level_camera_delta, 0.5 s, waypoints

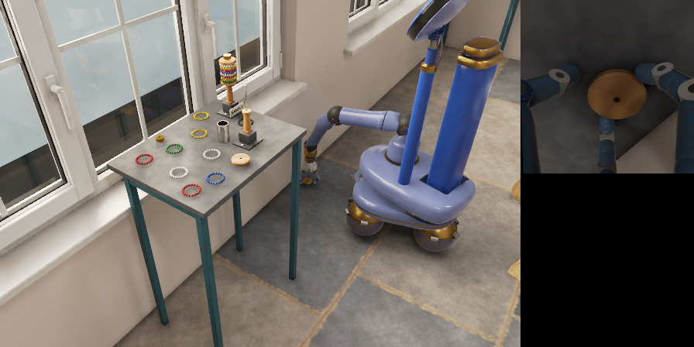R 250 1593 2044, 0 100 0, -81 0 59, 63, tips 0 -39 147, 34 19 147, -35 19 147. Base. Camera 1609, -1 60 80, 100 2 0

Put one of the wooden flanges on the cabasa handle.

R508500494500500500485t500500500i496499499m504499499
